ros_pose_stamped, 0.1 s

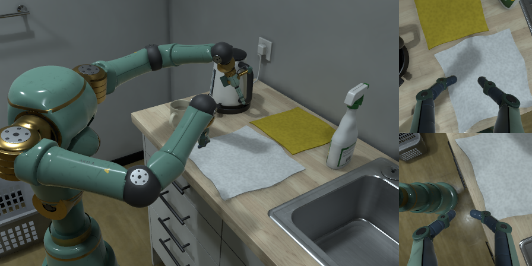R 358 126 1066, -17 34 -92, 89 45 0, 17, tips 0 -17 95, 0 11 94. L 447 389 1091, 39 15 -91, 37 -93 0, 25, tips 0 21 96, 0 -16 96. Camera 558 -751 1695, -18 82 -54, 98 22 1
right_pose: {position: {x: 0.3576, y: 0.1257, z: 1.0661}, orientation: {x: -0.512, y: -0.836, z: -0.103, w: 0.167}}
right_gripper: {position: 0.0170}
right_thumb: {thumb_x: 0.0000, thumb_y: -0.0173, thumb_z: 0.0954}
right_index: {index_x: 0.0000, index_y: 0.0105, index_z: 0.0943}
left_pose: {position: {x: 0.4471, y: 0.3888, z: 1.0914}, orientation: {x: -0.959, y: -0.186, z: -0.210, w: 0.039}}
left_gripper: {position: 0.0254}
left_thumb: {thumb_x: 0.0000, thumb_y: 0.0208, thumb_z: 0.0963}
left_index: {index_x: 0.0000, index_y: -0.0155, index_z: 0.0957}

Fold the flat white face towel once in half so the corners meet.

right_pose: {position: {x: 0.3583, y: 0.1417, z: 1.0554}, orientation: {x: -0.596, y: -0.769, z: -0.141, w: 0.181}}
right_gripper: {position: 0.0347}
right_thumb: {thumb_x: 0.0000, thumb_y: -0.0229, thumb_z: 0.0967}
right_index: {index_x: 0.0000, index_y: 0.0227, index_z: 0.0973}
left_pose: {position: {x: 0.4687, y: 0.3931, z: 1.0784}, orientation: {x: -0.943, y: -0.221, z: -0.241, w: 0.057}}
left_gripper: {position: 0.0352}
left_thumb: {thumb_x: 0.0000, thumb_y: 0.0234, thumb_z: 0.0968}
left_index: {index_x: 0.0000, index_y: -0.0227, index_z: 0.0969}
